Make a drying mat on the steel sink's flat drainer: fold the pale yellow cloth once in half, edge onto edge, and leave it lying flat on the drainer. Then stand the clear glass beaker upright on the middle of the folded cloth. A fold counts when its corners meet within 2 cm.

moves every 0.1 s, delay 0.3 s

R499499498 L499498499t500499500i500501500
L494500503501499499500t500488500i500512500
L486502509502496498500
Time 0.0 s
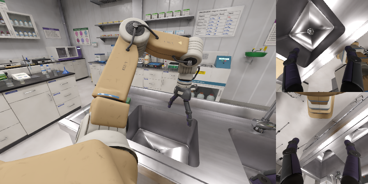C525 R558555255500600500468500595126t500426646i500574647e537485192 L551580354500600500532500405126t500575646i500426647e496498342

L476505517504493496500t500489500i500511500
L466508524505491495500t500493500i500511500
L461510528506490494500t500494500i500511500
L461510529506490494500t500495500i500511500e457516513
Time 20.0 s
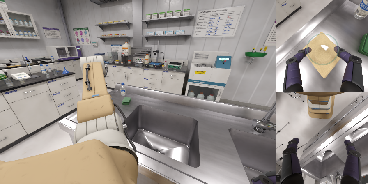C525 R558555255500600500468500595126t500426646i500574647e538485192 L427610445481577561596500530065t500543646i500462647e455523356

L500497498
hold
hold
hold
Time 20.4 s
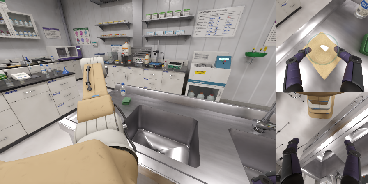C525 R558555255500600500468500595126t500426646i500574647e538485192 L426612445481576562596500530064t500543646i500462647e455525357

hold
hold
L499499498t500489499i500517498
Lt500497500i500504500
Lt500502500i500499500
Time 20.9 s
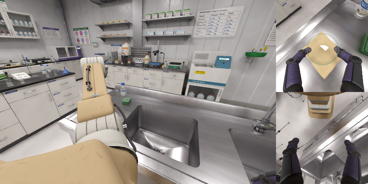C525 R558555255500600500468500595126t500426646i500574647e538485192 L427611445481576561596500530065t500543646i500462647e455524357

Lt500504500i500497500
Lt500507500i500492500
Lt500512500i500486500
Lt500506500i500489500
Li500494500
hold
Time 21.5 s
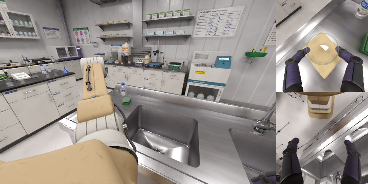C525 R558555255500600500468500595126t500426646i500574647e538485192 L426612445481577561596500530076t500548646i500456647e455524357

hold
L500496498t500503500i500496500
L501491495
L502483491
L504473484
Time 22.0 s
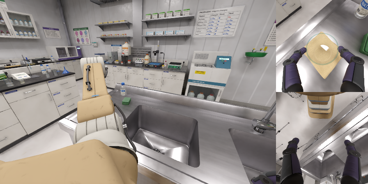C525 R558555255500600500468500595126t500426646i500574647e538485192 L426611445481577561596500530089t500553646i500448647e455524357

L506467477
L508466472
L510469468
L510474467
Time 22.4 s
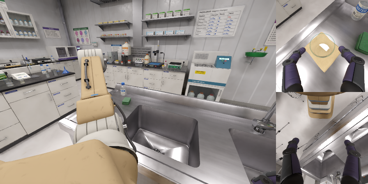C525 R558555255500600500468500595126t500426646i500574647e538485192 L428603440481576562596500530095t500556646i500444647e455517353

L509478470
L506484478
L503490486
L501495494
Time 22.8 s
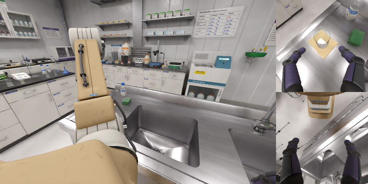C525 R558555255500600500468500595126t500426646i500574647e538485192 L432591427480576562596500530095t500556646i500444647e458501344

hold
hold
hold
hold
